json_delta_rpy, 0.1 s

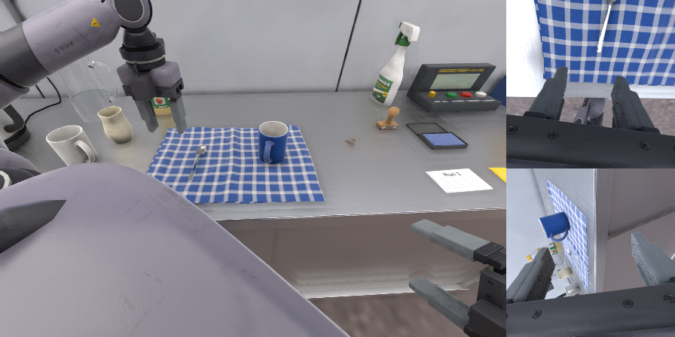R 397 -37 91, 40 78 -48, -21 -43 -88, 94. L 295 462 161, 1 -1 -100, 58 -81 1, 54. Head 42 43. Camera 120 55 408, 54 49 -68, 67 -74 0

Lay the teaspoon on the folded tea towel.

{"left": {"position": {"x": -10.3, "y": -2.1, "z": 11.0}, "rotation": {"roll": -0.1, "pitch": 0.1, "yaw": 0.2}, "grip": 0.64}}
